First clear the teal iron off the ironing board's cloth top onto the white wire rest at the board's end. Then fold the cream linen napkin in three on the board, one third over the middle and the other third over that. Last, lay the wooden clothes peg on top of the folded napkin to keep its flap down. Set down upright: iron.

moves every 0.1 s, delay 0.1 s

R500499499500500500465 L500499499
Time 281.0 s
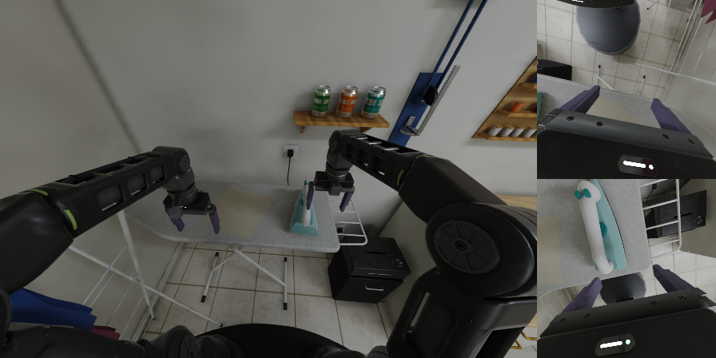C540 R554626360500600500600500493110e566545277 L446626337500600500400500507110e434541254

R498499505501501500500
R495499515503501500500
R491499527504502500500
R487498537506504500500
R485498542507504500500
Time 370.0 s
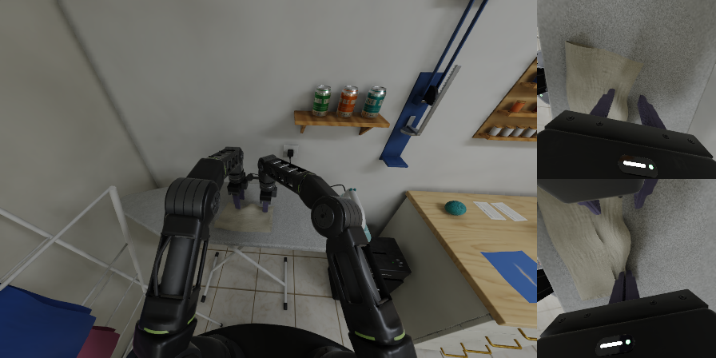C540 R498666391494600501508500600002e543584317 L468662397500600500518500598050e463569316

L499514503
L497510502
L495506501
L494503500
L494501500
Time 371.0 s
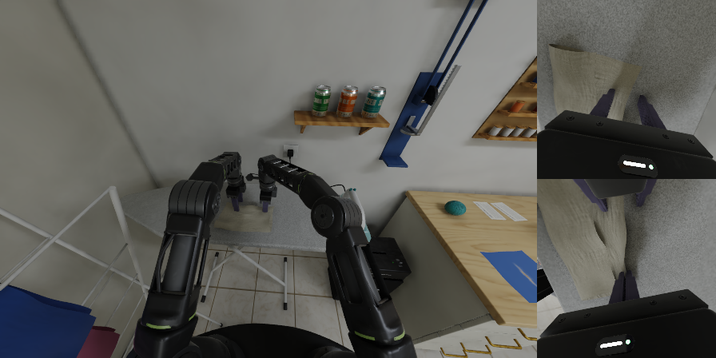C540 R498666391494600501508500600002e543584317 L465668399500600500518500598051e462573319

R502486489502494500500 L499500499503500500500
R503486486503492500500
R505489485504491499500e516481490 L498501500
R505492486503491499500e515485491
R505495489502493500500
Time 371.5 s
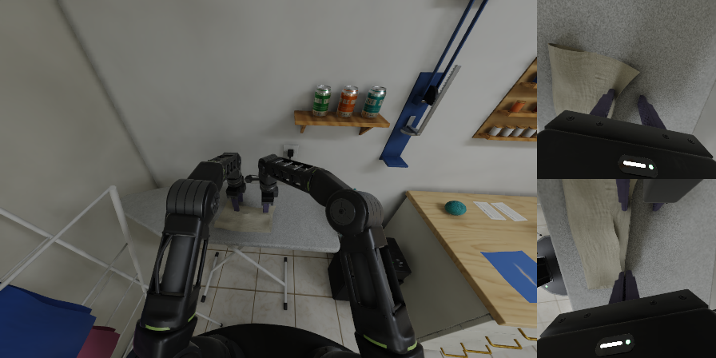C540 R499660385494600506494494600002e549574313 L465668399501600502518498598051e462571318

R504497491501496500500
R503498495501498500500
hold
hold
hold
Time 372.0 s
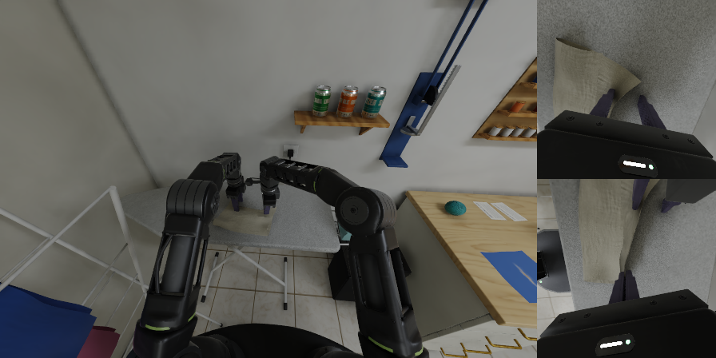C540 R499659382492599508488491599002e552570310 L465668399501600502518498598051e462572318

hold
hold
hold
hold
hold
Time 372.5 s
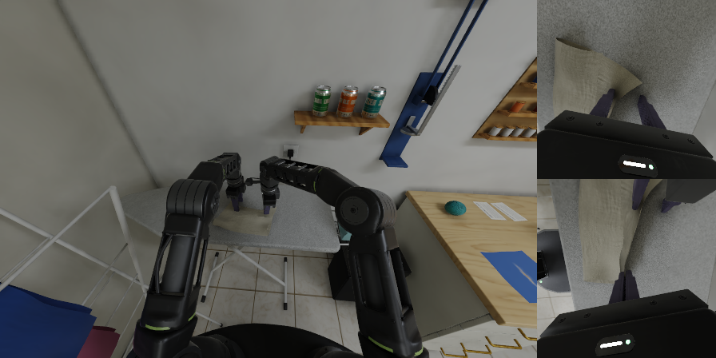C540 R499660382492599508488491599002e552570310 L465668399501600502518498598051e462572318

L498501497502500500487
L498501494502500500475
L498501492
L498501491500501501464
L497500491
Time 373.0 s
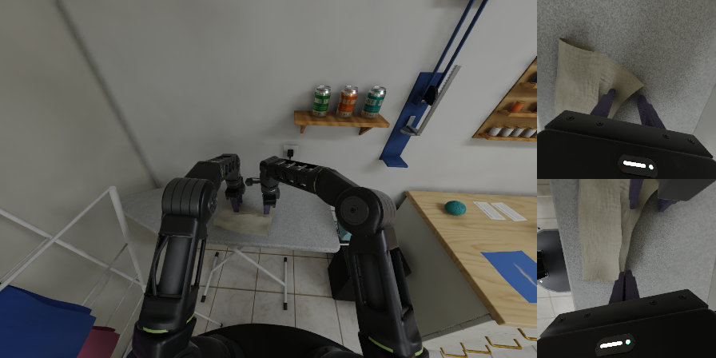C540 R500660382493599508488492599002e552570310 L465668397501600503517497598045e461569316

R501500500 L497500492500500501460
R501500500500501499500 L498499493
R501500501500502499500 L498498494501500500500
R500501503500504500500 L499498495
R499501504500505500500 L500497496
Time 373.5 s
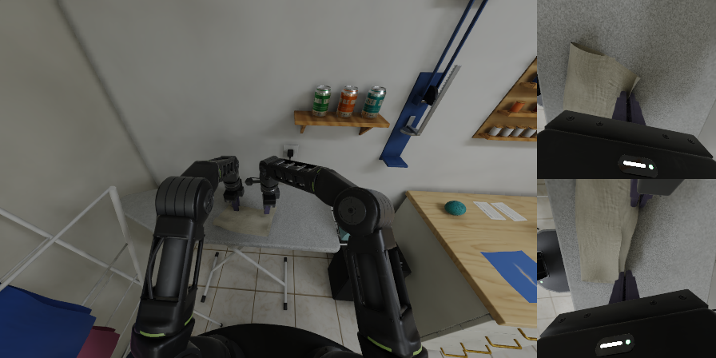C540 R500660383494600507491492599002e551570311 L464668394501600503518497598002e461566314

R498502506500506500500 L501496498
R498503506500506500500 L500496499
R500501503501504500500
hold
L501499499
